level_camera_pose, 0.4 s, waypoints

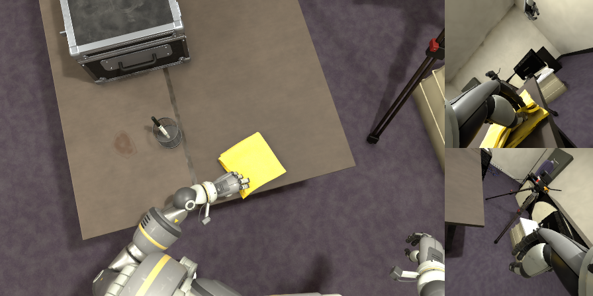R 453 928 -55, 0 100 0, 50 0 87, 11, tips 12 28 105, 20 51 105, 5 51 105, -8 34 55, -18 33 50. L 54 1147 120, 51 84 19, -78 55 -30, 6, tips 12 -31 105, 19 -50 105, 5 -49 105, -8 -34 54, -18 -33 48. Camera 1181, -1 98 21, 100 1 0
R613732236500600500550500587011t500500500i500500500m500500500r500500500l500500500 L513787280551584519422555470006t500500500i500500500m500500500r500500500l500500500

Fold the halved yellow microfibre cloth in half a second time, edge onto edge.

Rl500499500 L510786278552583520423556471017t500508500i501494501m500494500r500500502l501501502
